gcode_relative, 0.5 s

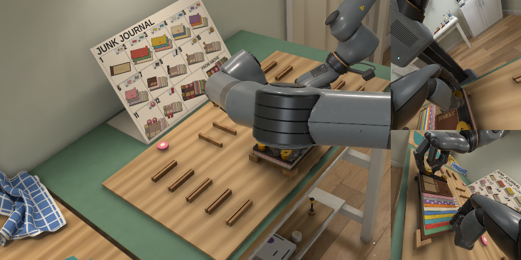R 462 -68 847, 13 9 -99, 78 61 16, 0, tips 23 42 81, 24 49 124, 6 43 75, -13 40 67. L 443 126 871, 0 -1 -100, 100 -1 0, 20, tips 18 -27 124, 25 -63 125, 6 -65 125, -13 -42 58. Base. Camera 117 865 1581, 49 -63 -61, -84 -52 -14

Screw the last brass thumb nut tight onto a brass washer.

T1 M100 (index) 0.0 -1.1 -0.5
T2 G91 G1 X1.2 Y0.3 Z-0.2 A0.2 B-0.3 C-21.8 S4.9
T2 M100 (thumb) 0.3 -2.8 -1.1
T2 M100 (index) 0.0 1.0 -0.3
T2 M100 (ring) 0.1 -1.0 -1.1
